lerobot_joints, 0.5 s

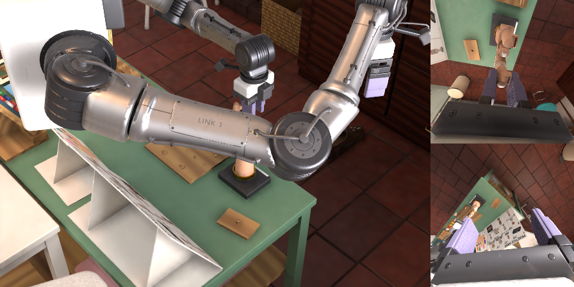R joints 75 21 -56 84 71 -115 54, 590 -122 560, 0 0 -100, 0 -100 0, 94. L joints 38 32 -63 111 49 -99 10, 414 125 285, 0 -1 -100, 81 58 0, 21. Torso joints 622. Camera 157 -1083 1350, 9 71 -69, 99 -14 -2
{"right_j1.pos": 74.8, "right_j2.pos": 21.2, "right_j3.pos": -56.2, "right_j4.pos": 83.7, "right_j5.pos": 71.0, "right_j6.pos": -115.4, "right_j7.pos": 53.9, "right_grip.pos": 100, "left_j1.pos": 37.9, "left_j2.pos": 32.1, "left_j3.pos": -62.6, "left_j4.pos": 111.4, "left_j5.pos": 48.6, "left_j6.pos": -99.0, "left_j7.pos": 10.4, "left_grip.pos": 22, "t1.pos": 622.0}

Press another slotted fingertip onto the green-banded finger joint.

{"right_j1.pos": 74.7, "right_j2.pos": 21.2, "right_j3.pos": -56.2, "right_j4.pos": 83.7, "right_j5.pos": 71.0, "right_j6.pos": -115.4, "right_j7.pos": 53.9, "right_grip.pos": 100, "left_j1.pos": 37.2, "left_j2.pos": 31.9, "left_j3.pos": -63.0, "left_j4.pos": 110.4, "left_j5.pos": 47.7, "left_j6.pos": -97.9, "left_j7.pos": 10.4, "left_grip.pos": 0, "t1.pos": 621.9}
